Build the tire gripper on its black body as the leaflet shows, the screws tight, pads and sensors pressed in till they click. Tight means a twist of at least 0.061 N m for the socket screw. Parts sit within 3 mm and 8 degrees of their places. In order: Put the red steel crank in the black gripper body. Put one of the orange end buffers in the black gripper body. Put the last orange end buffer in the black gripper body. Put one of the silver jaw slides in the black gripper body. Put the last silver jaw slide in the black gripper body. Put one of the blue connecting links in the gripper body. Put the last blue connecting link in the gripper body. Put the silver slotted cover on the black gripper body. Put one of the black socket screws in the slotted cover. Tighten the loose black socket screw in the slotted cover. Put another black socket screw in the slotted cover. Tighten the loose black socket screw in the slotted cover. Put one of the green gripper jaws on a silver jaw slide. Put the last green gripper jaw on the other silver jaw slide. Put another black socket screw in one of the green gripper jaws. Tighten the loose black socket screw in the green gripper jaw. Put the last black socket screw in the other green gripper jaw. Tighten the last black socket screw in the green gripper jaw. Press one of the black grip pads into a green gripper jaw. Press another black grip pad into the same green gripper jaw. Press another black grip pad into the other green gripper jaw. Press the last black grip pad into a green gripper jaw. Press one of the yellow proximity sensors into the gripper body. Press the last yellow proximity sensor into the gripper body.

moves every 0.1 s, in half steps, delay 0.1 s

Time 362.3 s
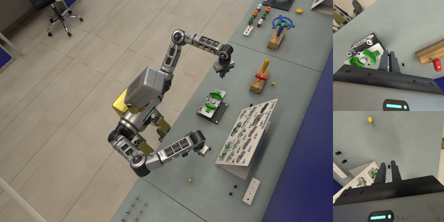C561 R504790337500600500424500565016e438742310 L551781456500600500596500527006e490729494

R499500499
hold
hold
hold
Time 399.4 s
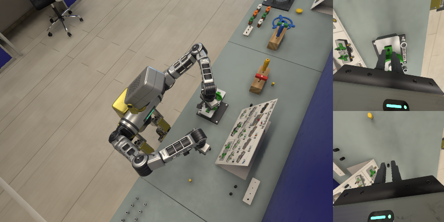C561 R505790338500600500423500564016e439742310 L526795406500600500435500576016e517746477

L500500500500392500500
L500500500500392500500
L500500500500392500500e492486500
L500500500500392500500
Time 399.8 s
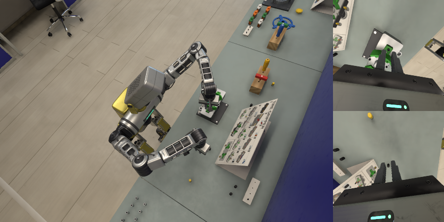C561 R505790338500600500423500564016e439742310 L526795406500600500400500507016e516743477

L500500500500392500500
L500500500500390500500e492484500
L500500500500390500500
L500500500500392500500
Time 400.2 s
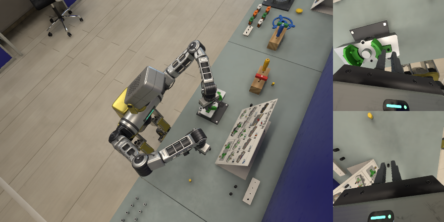C561 R505790338500600500423500564016e439742310 L526795406500600500426500433016e514739477

L500500500500392500500e487482498
L500500500500392500500
L503500500500392500500
L500500500500392500500e486480497
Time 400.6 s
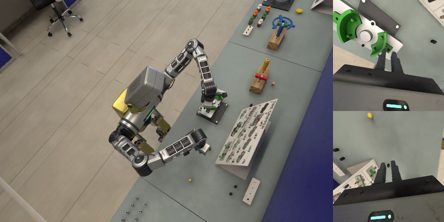C561 R505790338500600500423500564016e439742310 L526795406500600500496500400016e510734476

L500500500500390500500
L500500500500390500500
L500500500500392500500e481474491
L500500500500392500500
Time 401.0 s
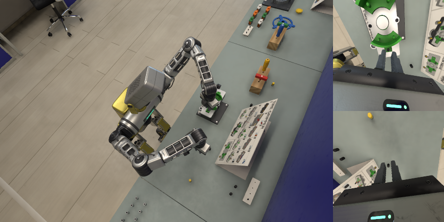C561 R505790338500600500423500564016e439742310 L526795406500600499570500428016e507729475

L500500500500392500500e481474488
L500498500500416500500
L500500500500458500500
L500514500
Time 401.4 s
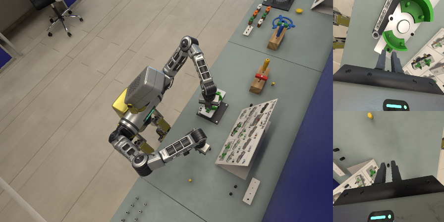C561 R505790338500600500423500564016e439742310 L526795406500600500598500479016e503725473

L500536500
L499542501
L500526500
L500508500
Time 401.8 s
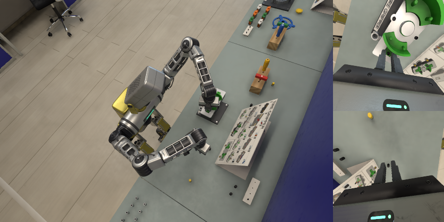C561 R505790338500600500423500564016e439742310 L526802406500600500598500479016e505726472

L500502500
hold
L500500500500500500484
hold
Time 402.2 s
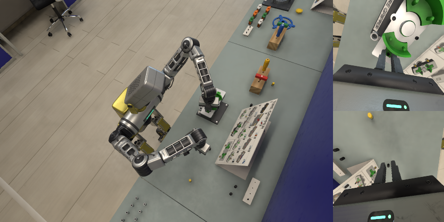C561 R505790338500600500423500564016e439742310 L526802406500600500598500479007e505726472

hold
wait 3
L500500500500544500500
L500500500500590500500e521528514
L500500500500608500500
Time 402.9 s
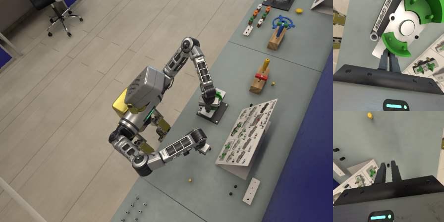C561 R505790338500600500423500564016e439742310 L525802406500600500591500458007e507728473

L500500500500608500500
L500500500500608500500e521530511
L500500500500608500500
L500500500500608500500
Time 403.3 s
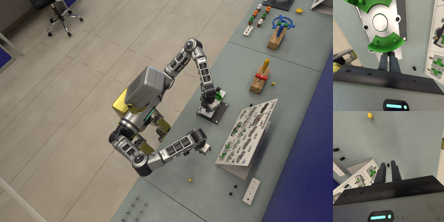C561 R505790338500600500423500564016e439742310 L526802406500600499533500406007e511735476

L500500500500608500500e515524505
L500500500500608500500
L500500500500608500500
L500500500500608500500e511522503
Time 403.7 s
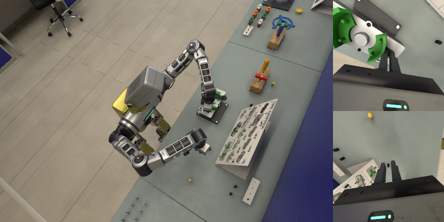C561 R505790338500600500423500564016e439742310 L526802406500600500455499410007e514739477

L500500500500610500500
L500500500499610499500
L500500500499608499500
L500502500500608500500e510518502
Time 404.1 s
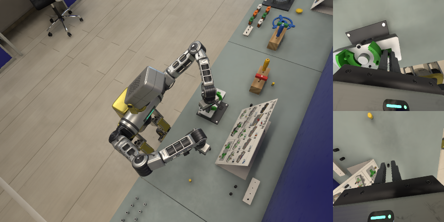C561 R505790338500600500423500564016e439742310 L526802406500600500405500470007e515743477

L500502500500608500500
L500502500500608500500
L500502500500608500500e508518500
L500502500500610500500
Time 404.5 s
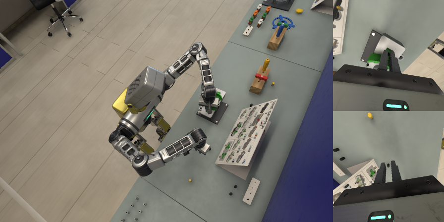C561 R505790338500600500423500564016e439742310 L526802406500600500412500548007e517746478

L500502500500602500500
L501502499500564500500
L501502499500524500500
hold
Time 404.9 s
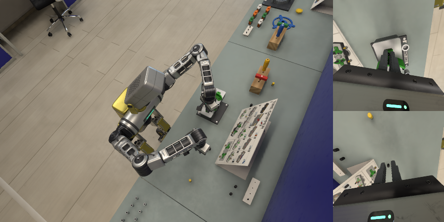C561 R505790338500600500423500564016e439742310 L526802406500600500453500588007e518747477

hold
L500502500497498500514
L500502500497498500509
L500502500
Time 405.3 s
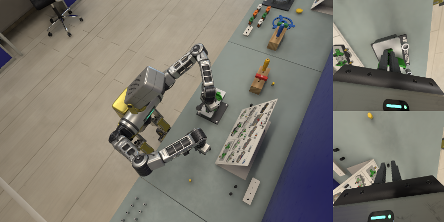C561 R505790338500600500423500564016e439742310 L526803406500600499454500589019e518748478

hold
L500496500
L500474500
L500454500500494500500e496486496
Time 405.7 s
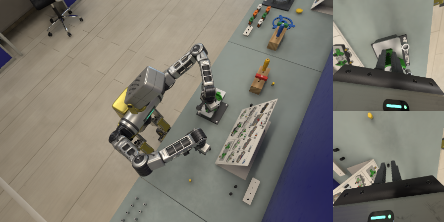C561 R505790338500600500423500564016e439742310 L526802406500600499453501588016e518747478

L499462499500456500500e496486496
L500486500501414501500e494486497
L501500501501394501500e493486498
L501500499500392500500
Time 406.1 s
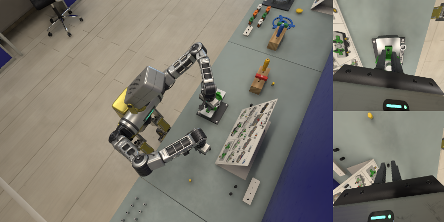C561 R505790338500600500423500564016e439742310 L526796406500600500421500562016e516744477

L499500499500392500500
L500500500500392500500e492486500
L500500500500392500500
L500500500500392500500
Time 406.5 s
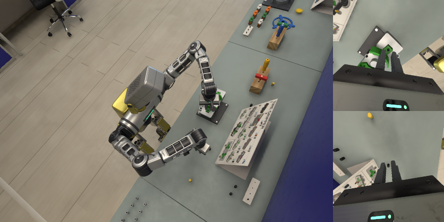C561 R505790338500600500423500564016e439742310 L526796406500600500401500487016e514740477

L500500500500392500500e489482497
L500500500500390500500
L500500500500390500500
L500500500500392500500e487480495
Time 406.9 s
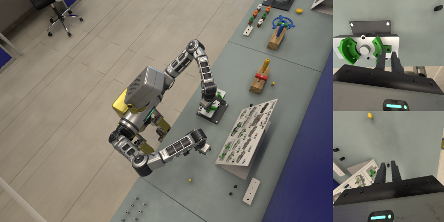C561 R505790338500600500423500564016e439742310 L526796406500600499441499419016e511736477

L500500500500392500500
L500500500500392500500
L500498500500392500500e483476491
L500500500500392500500
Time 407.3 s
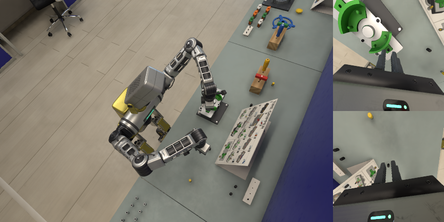C561 R505790338500600500423500564016e439742310 L526796406500600500517500401016e508731475

L501500501500390500500e490486495
L500500500500390500500e494492497
L500500500500392500500
L500500500500400500500
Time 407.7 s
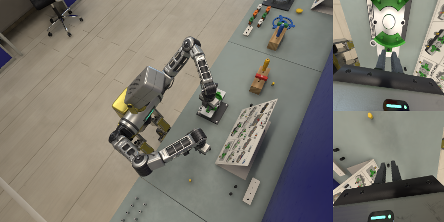C561 R505790338500600500423500564016e439742310 L526796406500600500583500444016e505727474

L500498500500436500500e489486494
hold
L500502500499496501500
hold
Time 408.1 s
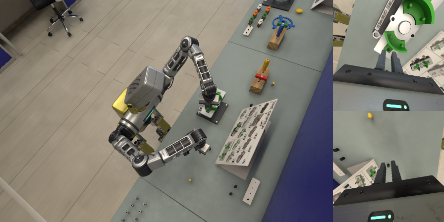C561 R505790338500600500423500564016e439742310 L526796406500600500598500479016e504726473

L500500500
hold
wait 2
L500500500503542500517
L501502501503576500500
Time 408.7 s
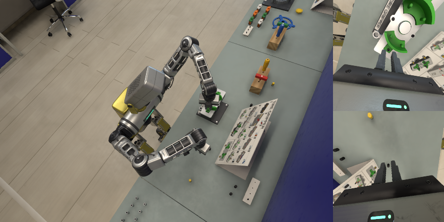C561 R505790338500600500423500564016e439742310 L526796406500600500597500476016e505726473

L501512501500560500500
L501526501
L500532500
L500534500
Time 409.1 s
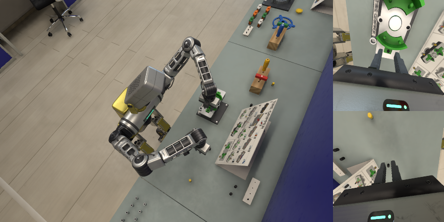C561 R505790338500600500423500564016e439742310 L526799406500600500583500444033e507729474

L500526500
L500516500
L500508500
L499504501500500500467
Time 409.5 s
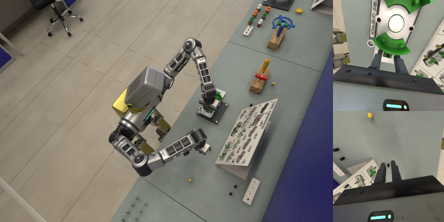C561 R505790338500600500423500564016e439742310 L526804406500600500583500445033e508730473

hold
L500500500
hold
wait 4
L500500500500500500514
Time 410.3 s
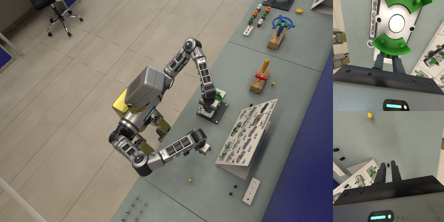C561 R505790338500600500423500564016e439742310 L526804406500600500583500445023e508730473

L500500500500500500506
hold
hold
L500494500
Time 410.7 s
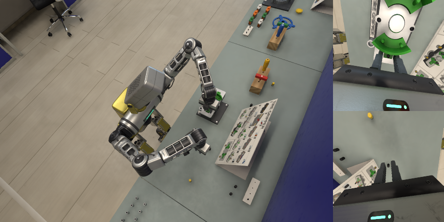C561 R505790338500600500423500564016e439742310 L526804406500600500583500445029e508730473

L500466500e494498505
L500440500e487492507
L500454500e490492504
L499482499
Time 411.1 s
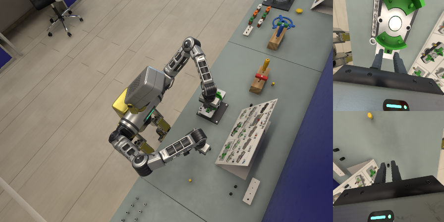C561 R505790338500600500423500564016e439742310 L526796406500600500583500445029e506729475

hold
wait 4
L503502500
hold
hold
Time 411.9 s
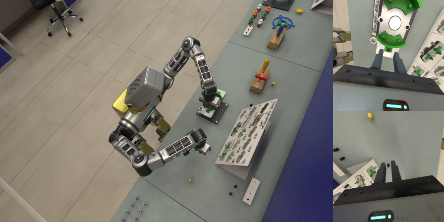C561 R505790338500600500423500564016e439742310 L526796406500600500583500445029e506728474

hold
L500498500
L500496500500494500487
L497496500500458500500
L496498498500426500500
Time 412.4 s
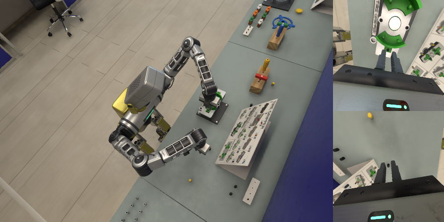C561 R505790338500600500423500564016e439742310 L526795406500600500590500455016e505727474

L497500500501442499500
L500500500
L500500500
hold
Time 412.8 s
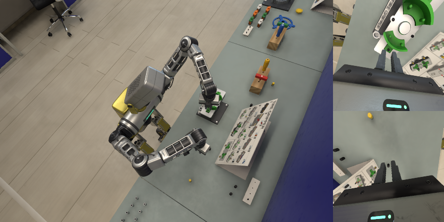C561 R505790338500600500423500564016e439742310 L526795406500600501598500480016e503724472

hold
L499524499499500501500e513512502
L500546497
L501538499
L500516500
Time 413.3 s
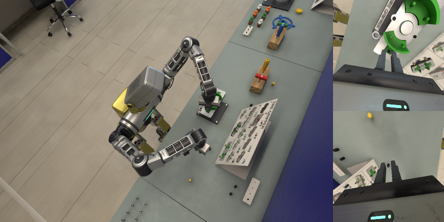C561 R505790338500600500423500564016e439742310 L526801406499600500598501480016e506726472

L500504500
L500502500
hold
L500500500500500500484
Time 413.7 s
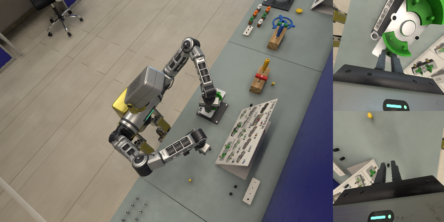C561 R505790338500600500423500564016e439742310 L526802406500600500598500480016e506726472

hold
hold
hold
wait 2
L500500500500544500500
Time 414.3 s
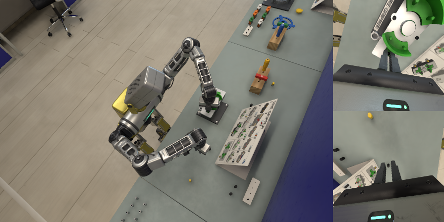C561 R505790338500600500423500564016e439742310 L526802406500600500598500480007e506726472

L500500500500590500500
L500500500500608500500e522534518
L500500500500608500500
L500500500499608501500
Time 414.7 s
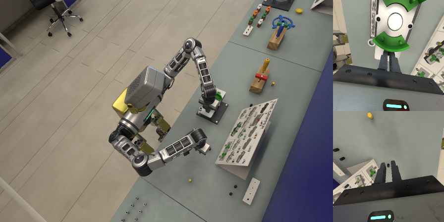C561 R505790338500600500423500564016e438742310 L525802406500600500568500427007e510732474

L500500500499608501500
L500500500499608499500
L500500500499610499500e517526509
L500500500500610500500
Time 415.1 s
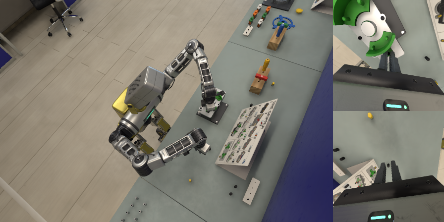C561 R505790338500600500423500564016e439742310 L525802406500600500494500400007e513737476

L501500499500608500500
L501500499500608500500
L501500499499610501500e511524506
L501500499497610500500
